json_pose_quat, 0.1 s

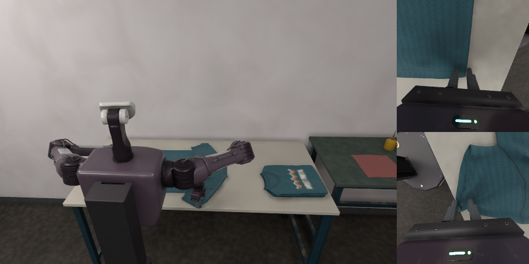R 357 -249 16, 0 0 -100, 97 -25 0, 25. L 453 227 14, 0 0 -100, -100 0 0, 18. Base. Camera -724 -360 1123, 86 8 -50, 8 -100 -3
{"right": {"position": [0.357, -0.249, 0.016], "rotation": [0.001, 0.790, 0.613, 0.001], "gripper": 0.025}, "left": {"position": [0.453, 0.227, 0.014], "rotation": [0.001, 0.709, -0.706, 0.000], "gripper": 0.018}, "base": [0.000, 0.000, 0.000]}

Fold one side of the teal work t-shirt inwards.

{"right": {"position": [0.358, -0.249, 0.014], "gripper": 0.024}, "left": {"position": [0.453, 0.228, 0.013], "rotation": [0.001, 0.709, -0.705, 0.001]}}
